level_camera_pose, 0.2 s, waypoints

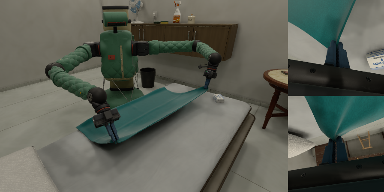R -135 463 538, 43 67 -61, 82 0 58, 5. L 449 466 1085, -24 94 -24, 67 34 66, 3. Camera 614, -1 44 90, 100 2 0
R466616385543567439582500558005 L612617521476594476567534566003

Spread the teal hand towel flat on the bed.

R470621381542567439582500557000 L615622518476594476567534566001
